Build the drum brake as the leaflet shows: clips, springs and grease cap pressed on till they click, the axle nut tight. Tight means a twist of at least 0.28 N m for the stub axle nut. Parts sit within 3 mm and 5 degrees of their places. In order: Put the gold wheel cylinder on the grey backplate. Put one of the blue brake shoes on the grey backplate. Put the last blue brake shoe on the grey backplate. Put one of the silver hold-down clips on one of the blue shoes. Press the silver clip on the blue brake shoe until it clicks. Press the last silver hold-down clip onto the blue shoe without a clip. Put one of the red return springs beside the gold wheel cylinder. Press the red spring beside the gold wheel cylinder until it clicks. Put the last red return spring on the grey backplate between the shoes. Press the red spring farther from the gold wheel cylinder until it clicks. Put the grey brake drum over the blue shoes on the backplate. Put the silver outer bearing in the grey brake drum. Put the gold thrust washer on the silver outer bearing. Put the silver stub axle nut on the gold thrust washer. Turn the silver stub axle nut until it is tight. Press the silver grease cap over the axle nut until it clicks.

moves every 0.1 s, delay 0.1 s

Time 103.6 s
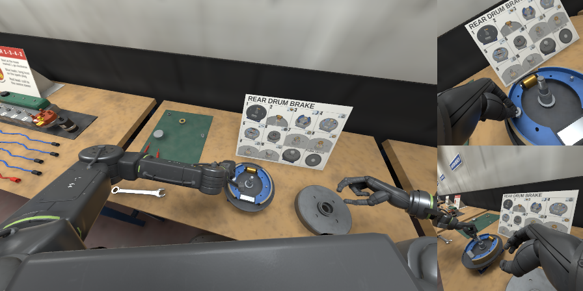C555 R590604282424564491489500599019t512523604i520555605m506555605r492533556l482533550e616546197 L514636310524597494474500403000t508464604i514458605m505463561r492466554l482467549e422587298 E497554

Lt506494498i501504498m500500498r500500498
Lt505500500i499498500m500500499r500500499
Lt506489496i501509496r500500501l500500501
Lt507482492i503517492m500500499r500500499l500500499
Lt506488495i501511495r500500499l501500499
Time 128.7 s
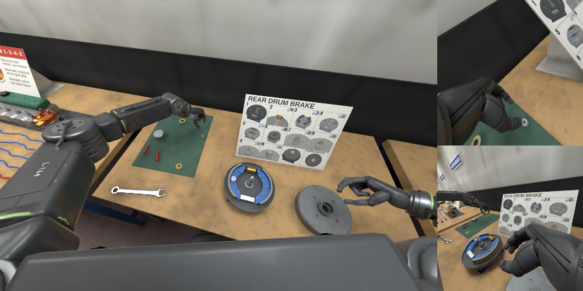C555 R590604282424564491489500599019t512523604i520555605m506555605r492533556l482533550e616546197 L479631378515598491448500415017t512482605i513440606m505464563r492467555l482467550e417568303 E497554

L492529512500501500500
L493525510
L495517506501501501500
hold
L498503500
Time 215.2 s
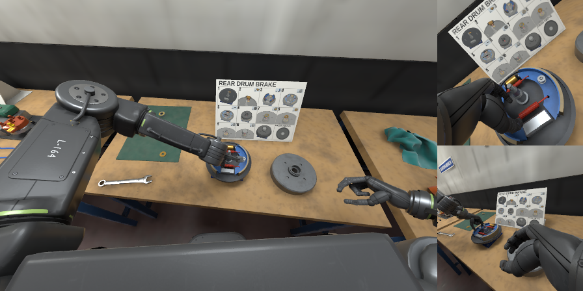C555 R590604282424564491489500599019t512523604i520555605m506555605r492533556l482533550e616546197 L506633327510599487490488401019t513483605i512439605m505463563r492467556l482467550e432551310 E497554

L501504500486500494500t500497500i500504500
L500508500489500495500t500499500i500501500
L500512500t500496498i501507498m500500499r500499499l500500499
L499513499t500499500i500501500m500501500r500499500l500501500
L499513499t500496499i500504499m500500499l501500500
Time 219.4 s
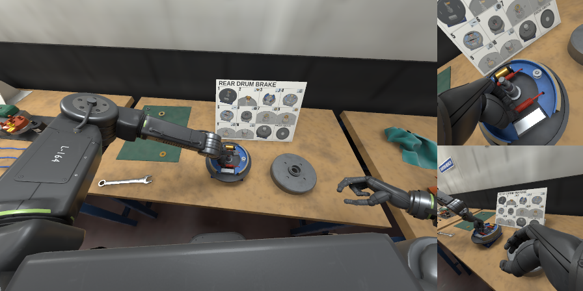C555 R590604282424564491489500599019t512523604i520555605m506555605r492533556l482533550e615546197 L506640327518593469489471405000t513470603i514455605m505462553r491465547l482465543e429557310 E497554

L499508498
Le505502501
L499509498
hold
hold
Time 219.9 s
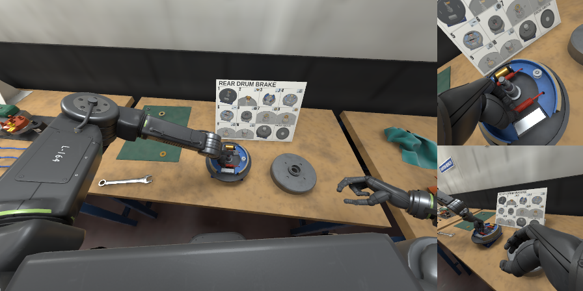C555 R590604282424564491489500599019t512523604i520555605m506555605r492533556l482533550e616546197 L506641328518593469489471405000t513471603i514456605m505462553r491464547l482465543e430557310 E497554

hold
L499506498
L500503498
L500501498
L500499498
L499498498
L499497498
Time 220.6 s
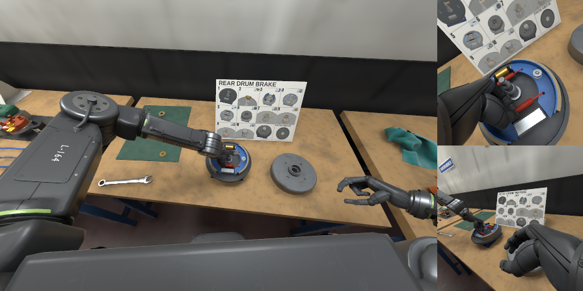C555 R590604282424564491489500599019t512523604i520555605m506555605r492533556l482533550e615546197 L506640327517593469489470405000t513471603i514456605m505462553r491464547l482465543e430556310 E497554

hold
L500497498
Li506530481r500499500
hold
Lt503477489i506526484
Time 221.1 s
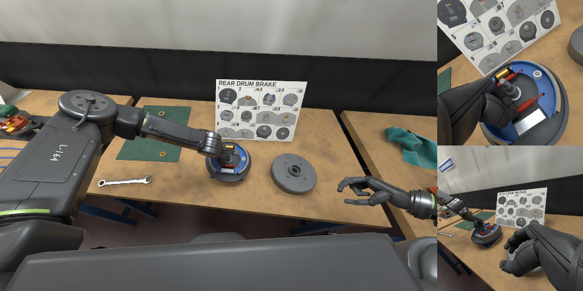C555 R590604282424564491489500599019t512523604i520555605m506555605r492533556l482533550e615546196 L506639327517593469489471405000t513466602i515459604m505462553r491464547l482465543e429555309 E497554

Lt503476488i506527483
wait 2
L499499498
L498498498t502484493i504519489m500501502r500500501l500500501
L498498500497500502500t501498499i501502498m500500505r500501502l501502505
L497498502494501505500t500509502i499489501m500502507r500502507l501502504
L497498504491502507500t499510502i498488501m500501507r500501504l500501505
L497498505490503507500e510499502
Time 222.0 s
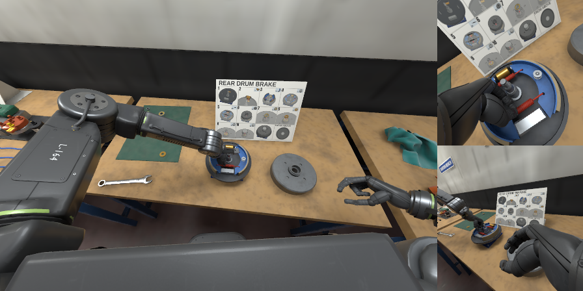C555 R590604282424564491489500599019t512523604i520555605m506555605r492533556l482533550e615546196 L506639327515593466489468406000t513467603i514456604m505463558r492465550l482467546e430555310 E497554

L498500504490502506500i499496500r500500502l500500503e508505501
L498502502492502506500l500500501e506510500
L498504499495501504500
L498506497497501502500r500500501
L499507495l501500500
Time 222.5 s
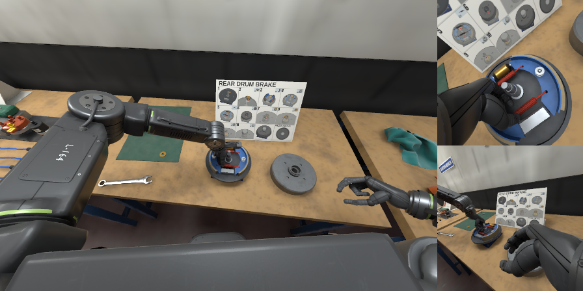C555 R590604282424564491489500599019t512523604i520555605m506555605r492533556l482533550e615546197 L505639328506589455490456411007t512475604i513447605m505464562r492466554l482467550e433557310 E497554

L499506495r500501501
L499504497
L499504497
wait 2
Lt500496500i500505500
hold
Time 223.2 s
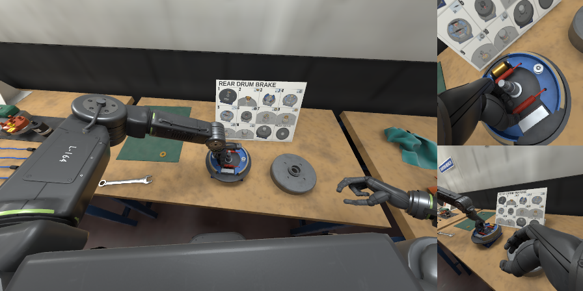C555 R590604282424564491489500599019t512523604i520555605m506555605r492533556l482533550e616546197 L505641328506588453490454412007t512475604i513447605m505464562r492466555l482467550e434558310 E497554

Li501505500
L499504497t501495500i501505500
Li501505500
L499504497t501495500i501505500
Lt501496499i501505498
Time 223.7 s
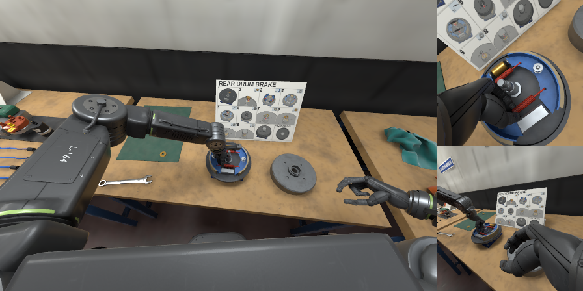C555 R590604282424564491489500599019t512523604i520555605m506555605r492533556l482533550e616546197 L505641328505588453490454412002t512473605i514453606m505464562r492466555l482467550e434558310 E497554

Lt501489497i501512495m500500498r500500498l500500499
L499502497t502483493i503518491m500500497l500500498
Lt502482493r500500497
Lm500500497l501500498
Lr500500498l501500498
Lt502483494m500500497r500500498
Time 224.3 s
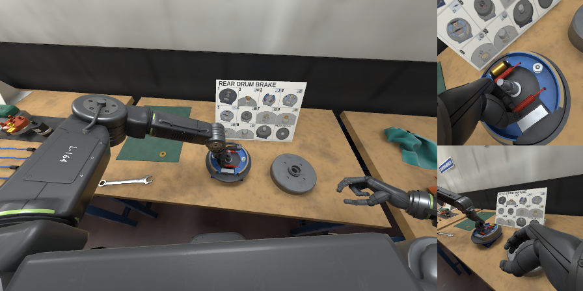C555 R590604282424564491489500599019t512523604i520555605m506555605r492533556l482533550e616546197 L505641327505588454490454412001t512472604i514454605m505464559r492467553l482467548e434558310 E497554

Lr500500498l500500498
hold
Lm500500497r500500498l500500498
hold
hold
L499500498
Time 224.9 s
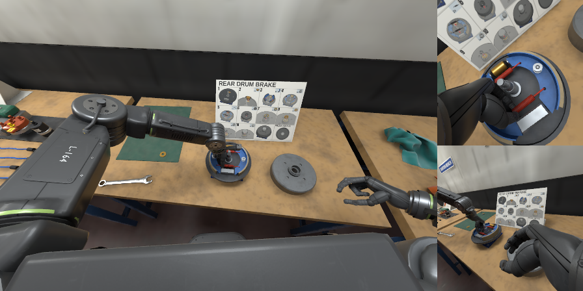C555 R590604282424564491489500599019t512523604i520555605m506555605r492533556l482533550e615546197 L505641327505588454490454412001t512472604i514454605m505464554r492467549l482467544e434558310 E497554

L499499498m500499499r500499499l500499499
L499498499
hold
L499498499
L499497499r500499499l500499499
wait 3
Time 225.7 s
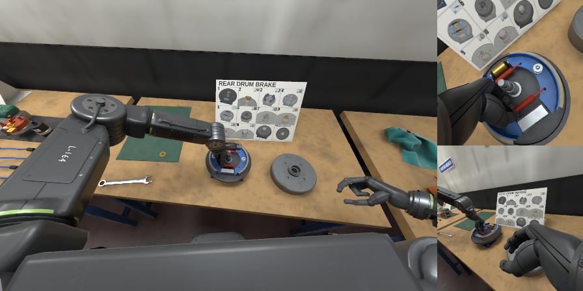C555 R590604282424564491489500599019t512523604i520555605m506555605r492533556l482533550e615546197 L505641327505588454490454412000t512471604i514454605m506463553r492465547l482465543e433558310 E497554

Lr499499500
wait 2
Lt500493498i501509497
Lt500501500i500499500r501500500
hold
Lt500502500i500499500
Lt500502500i500498500
Lt500503500i500498500
Lt500503500i499496499
Lt500501500
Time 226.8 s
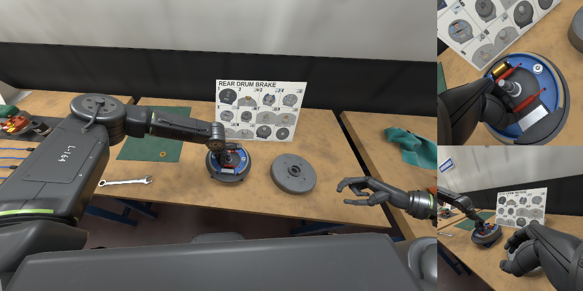C555 R590604282424564491489500599019t512523604i520555605m506555605r492533556l482533550e615546197 L505640327505588454490454412004t512473604i514451606m506463553r492464547l482465542e433558310 E497554

Li499496500m500500502r500502502l500502502
Lm500501506r500503503l500502505
L499497501501500500500t501500500m500500505r499501505l500501503
L498492505502500500500m500500502r499500504l500500502
L497489508506500498500t500501501m500500502l500500503
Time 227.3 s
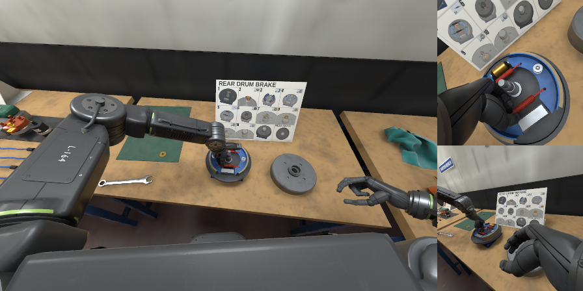C555 R590604282424564491489500599019t512523604i520555605m506555605r492533556l482533550e615546197 L505640328505589454490454412007t512475604i513446605m506463558r492467550l482467546e433558310 E497554

L496490509512500496500r500500502
L496493508518500494500r500500502e487493498
L496495507521500493500m500500502l501500501e485497497
L496496507522500492500r500500502l501500501e484502496
L496496506523501492500m500500502r500500501e484508495
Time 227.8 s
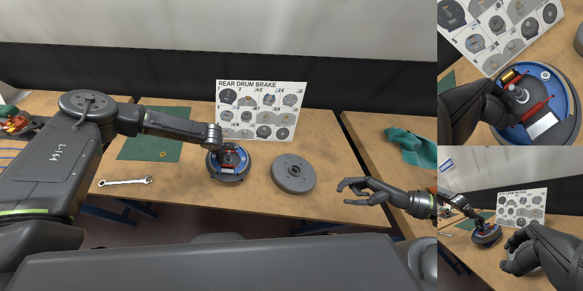C555 R590604282424564491489500599019t512523604i520555605m506555605r492533556l482533550e615546197 L504637332510595470488471405008t513476605i513446605m506464560r492466554l482467549e429555310 E497554

L496497507523501492500e484513494
L496498506523501492500e484518493
L497500506523500492500e487521493
L498501506523500492500e489525492
L500502506523500492500
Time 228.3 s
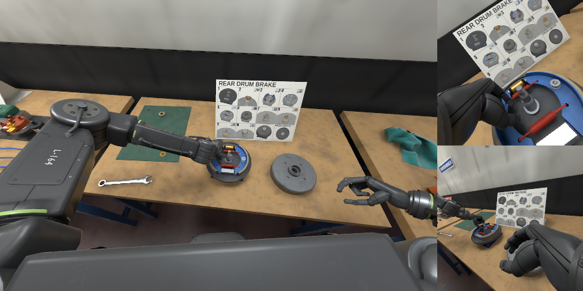C555 R590604282424564491489500599019t512523604i520555605m506555605r492533556l482533550e615546197 L503636336520598500486503401008t513476605i513446605m506464562r492466555l482467550e423560307 E497554

L500503507523500492500
L500504507523500492500
L500505507523500492500
L501505506522500493500e501528491
L502506506521500493500e504525492
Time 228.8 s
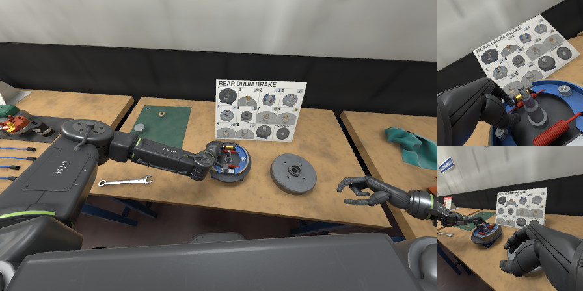C555 R590604282424564491489500599019t512523604i520555605m506555605r492533556l482533550e616546197 L504637340531590530488535407008t513476605i513446605m506464562r492466555l482467550e420572304 E497554

L503507505516500495500
L504508505510500497500
L504508504
L505508504502500499500
L504506503
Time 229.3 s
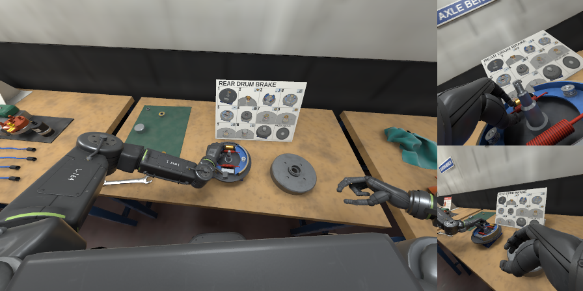C555 R590604282424564491489500599019t512523604i520555605m506555605r492533556l482533550e616546197 L505640344536580547490554416008t513476605i513446605m506464562r492466555l482467550e422579301 E497554

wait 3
Li500498501
hold
L499500500
Li499497500
Lt500496499i500502500
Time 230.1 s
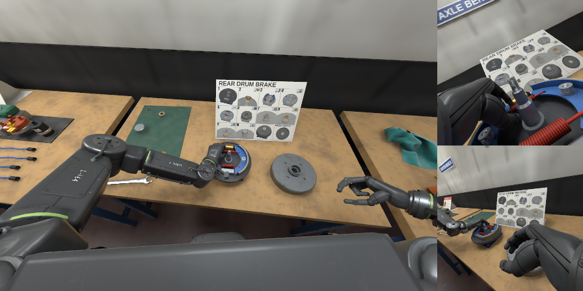C555 R590604282424564491489500599019t512523604i520555605m506555605r492533556l482533550e616546197 L507642345537580548491554417007t513476605i513448605m506464562r492466555l482467550e424581301 E497554

Lt500493499i500504500
Lt500494500
Lt500496500i500499500
Li501504499
Lt501491496i502511496m500500499r500500498l500500499
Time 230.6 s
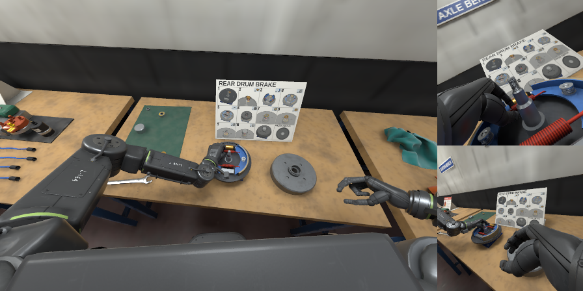C555 R590604282424564491489500599019t512523604i520555605m506555605r492533556l482533550e616546197 L507642345537580548491554417002t513471605i513449605m506463562r492466555l482467550e424581301 E497554

Lt502485494i503518493m500500497l500500498
Lt502484493r500500497
Li503517493m500500497l501500498
Lt501490496i502512496m500500497r500500498l501500498
Lt500494499i501507498r500500498
Lm500500497r500500498l500500498
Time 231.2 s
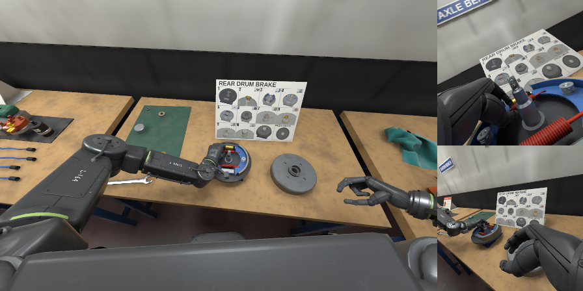C555 R590604282424564491489500599019t512523604i520555605m506555605r492533556l482533550e615546197 L507642345537580548491554416000t513470604i513452605m506463558r492466552l483467547e424581301 E497554

Lr500500498
L499499499m500500498r500499498l500500498
hold
hold
hold
Lt501493497m500499499r500499499l500499500
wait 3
L499498499
hold
L499497499
hold
L499497499
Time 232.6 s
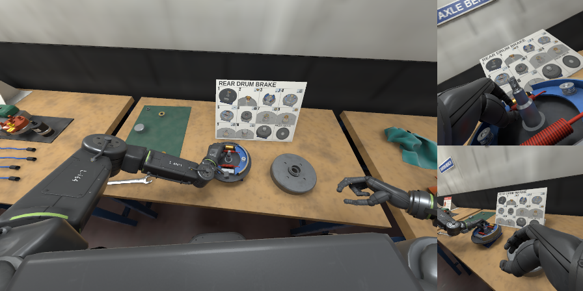C555 R590604282424564491489500599019t512523604i520555605m506555605r492533556l482533550e615546197 L507642345537580548491554416001t513471604i513451605m506462554r492465548l482466544e424581301 E497554

Lt501491497i501508497r500499499l500499499
Lt502489497i502510497
Lt502487496i502511496
Lt502485495i502512495m500500499
Lt502483494i502514494
Lt502481493i503515493
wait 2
L500499498t501491497i500508497
Lt499500500i499501500
Lt500501500i499499500
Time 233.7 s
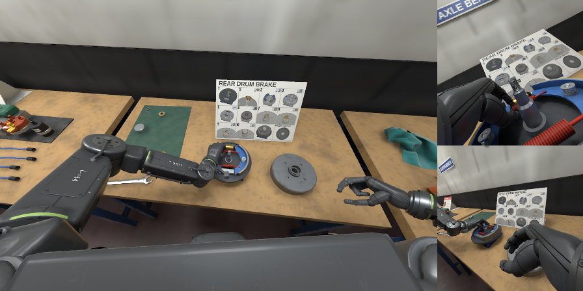C555 R590604282424564491489500599019t512523604i520555605m506555605r492533556l482533550e616546196 L507642345537580548491554417002t513471604i515452605m506462553r492464547l482465543e424581301 E497554

L499499498t500502500i499499500
L497495495t500502500i499498500
L494490493t500502500
L492483492i500498500
L491476493m500501502r500500501l500501502e487484502
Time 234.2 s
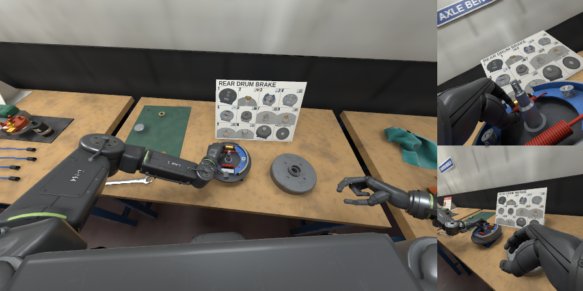C555 R590604282424564491489500599019t512523604i520555605m506555605r492533556l482533550e615546197 L506640344537580548491554417006t512475605i513449606m506462553r492464547l482465543e423580301 E497554

L489465495i499498500m500500504r500503503l500502503e484477503
L487456495i499498500m500502505r500502505l501502503e481471503
L488451496m499501506r500501503l501501504e480469502
L490451495m499500504r500500502e482470501
L495459494m500499504r500500502e488476501
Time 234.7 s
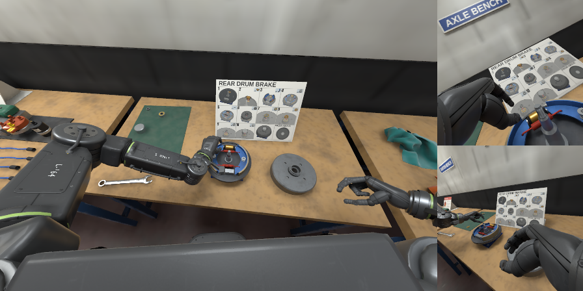C555 R590604282424564491489500599019t512523604i520555605m506555605r492533556l482533550e616546197 L502624342537580548491554417007t512475605i513446606m505464559r492466552l482467547e416571302 E497554

L498468494m500500502l500500502e495481502
L500481496m500500502r500500502e498488502
L500490498e499494501
Lr500500502
hold
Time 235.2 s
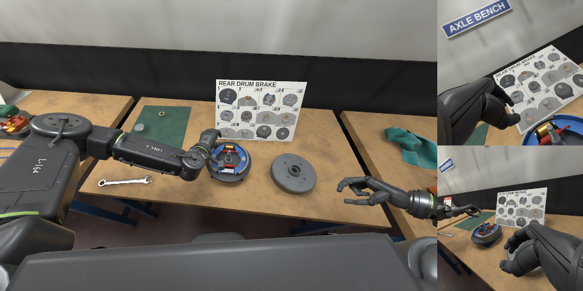C555 R590604282424564491489500599019t512523604i520555605m506555605r492533556l482533550e616546197 L501614340537580548491554417008t512475605i513446606m505464562r492466555l482467550e413564303 E497554

hold
hold
B497498498
B488492492
B475483484
B464475476
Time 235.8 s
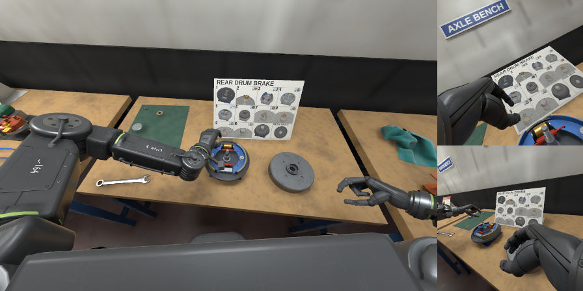C555 R590604281424565491489501599019t512523604i520555605m506555605r492533556l482533550e616546197 L502615339537580547491554416008t512475605i513446606m505464562r492466556l482467550e413564301 E497554

B457471471
B454469469
B455470470
B460474474
B470480480
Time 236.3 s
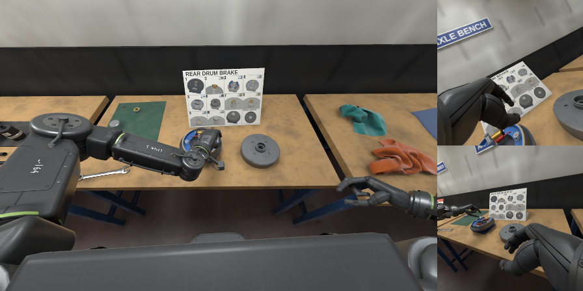C555 R590604282424564492489500599019t512523604i520555605m506555605r492533556l482533550e613546201 L501614341537580548490554417008t512475605i513446606m505464562r492466556l482467550e409564305 E497554

B482488488
hold
hold
hold
hold
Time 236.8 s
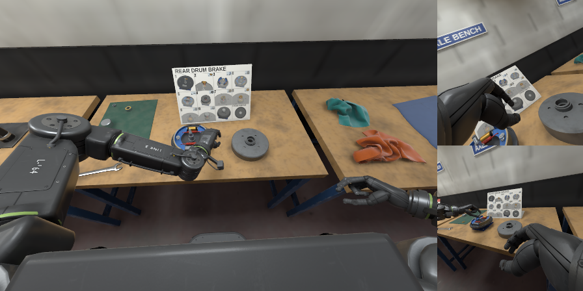C555 R590604282424564491489500599019t512523604i520555605m506555605r492533556l482533550e616546197 L501614341537580548491554417008t512475605i513446606m505464562r492466556l482467550e412564302 E497554

hold
hold
hold
hold
hold
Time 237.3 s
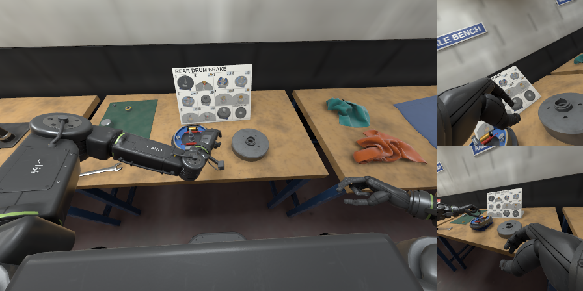C555 R590604282424564491489500599019t512523604i520555605m506555605r492533556l482533550e615546197 L501614341537580548491554417008t512475605i513446606m505464562r492466556l482467550e412564303 E497554

Rt500498501i500504501m499498499
Rt500489502i499514503m499489491 L500499498
Rt500477501i496525501m499484477
Rt501472499i496527498m500486467
Rt501477497i495520496m501493472
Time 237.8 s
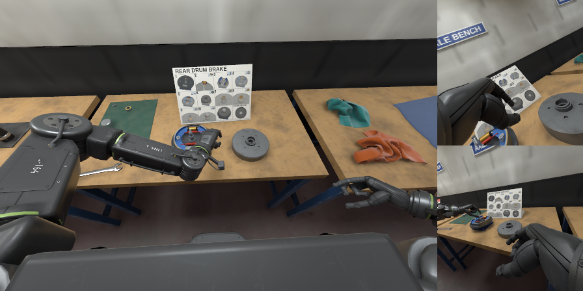C555 R590604282424564491489500599038t512507606i517575607m504541588r492533556l482533550e615546197 L501614340537580548491554417008t512475605i513446606m505464562r492466556l482467550e413564303 E497554

Ri496510497m501498482
hold
Rm500500496
hold
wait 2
R501500501499499498500
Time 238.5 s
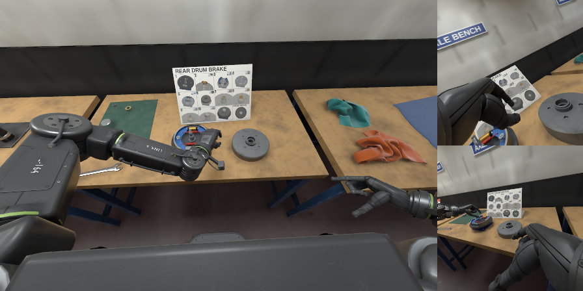C555 R590604282424564491489500599061t513489603i513589604m505537563r492533556l482533550e616546197 L501614340537580548491554417008t512475605i513446606m505464562r492466556l482467550e413564302 E497554

R505501506498497494500
R510502514496494488500
R513504524494491483500
R514505536494488479500e523483553
R509507550495487476500e524486566
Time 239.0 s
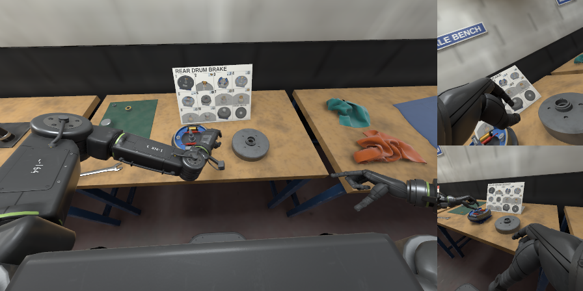C555 R594606287434573482482507598061t513489603i513589604m505537563r492533556l482533550e619543203 L501614340537580548491554417008t512475605i513446606m505464562r492466556l482467550e413564303 E497554

R501509564497486476500e522492577
R487512577501486478500e518506586
R470516587505488482500e511523590
R454519592509491488500
R441521591512497496500e494556581 Le500499500
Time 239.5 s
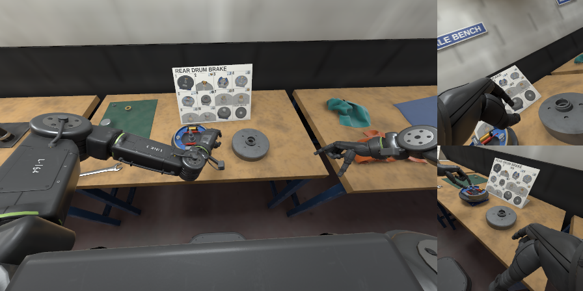C555 R592611315463588471467517593061t513489603i513589604m505537563r492533556l482533550e628542234 L501614340537580548491554417008t512475605i513446606m505464562r492466556l482467550e413564302 E497554

R434522585514503504500e485569569
R436524575513511511500e477580551
R446525563511518516500e471586532
R462528551508525519500e466586514
R479532538505529520500e463582499
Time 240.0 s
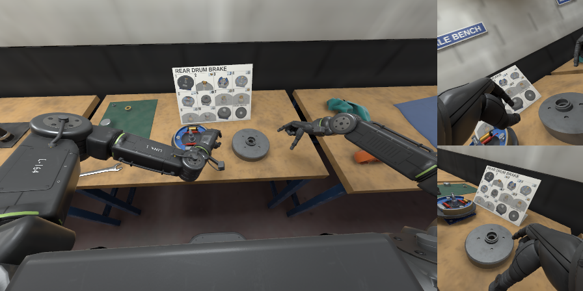C555 R568620348453588488475500597061t513489603i513589604m505537563r492533556l482533550e623569260 L501614340537580548491554417008t512475605i513446606m505464562r492466556l482467550e413564302 E497554

R495536526501531519500e463573487
R508539514499530517500e464562481
R515538505497527514500e469550478
R516533500497522510500e475537480
R513524497497516507500e482524486
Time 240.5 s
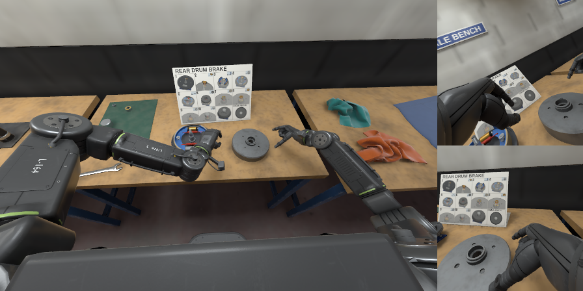C555 R568634358433573510514499599061t513489603i513589604m505537563r492533556l482533550e609597257 L501614340537580548491554417008t512475605i513446606m505464562r492466556l482467550e413564302 E497554

hold
R503506498
hold
hold
hold
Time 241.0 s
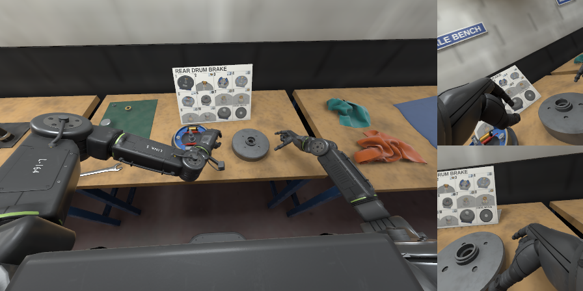C555 R570639357431570516524502597061t513489603i513589604m505537563r492533556l482533550e604603253 L501614340537580548491554417008t512475605i513446606m505464562r492466556l482467550e413564302 E497554

hold
hold
R499498499
hold
R499498498
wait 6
R497507501 L503508504498499498500
R495515502500499500500 L506517509495497495500t500506500i500494500
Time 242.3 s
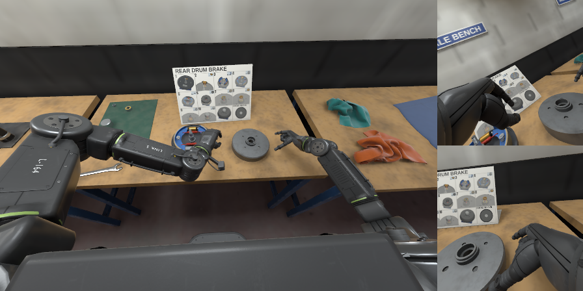C555 R570639357431571516524502597061t513489603i513589604m505537563r492533556l482533550e605603253 L501614340537580548491554417008t512475605i513446606m505464562r492466556l482467550e413564302 E497554

R494520503501498500500 L510526514490495490500t500512500i500489500
R494520503 L512530518486493486500t500516500i500484500e513519501
R496514501500498499500 L513529520482491482500t500518500i500483500
R497507500 L514527521479490479500t500518500i500482500
L514526521477489477500t500518499i500483499
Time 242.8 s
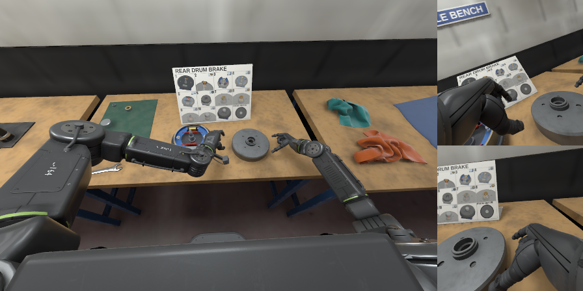C555 R568646358431570515522501597061t513489603i513589604m505537563r492533556l482533550e601605255 L506624346545581539503542409032t512491605i513430606m505464562r492466556l482467550e417570302 E497554

L513526521477489477500t500514498i500488498
L511527519479490480500i500494498
L510528516483492484500e515517498
L508529512488494488500e516517498
L506530509492496492500e516517497
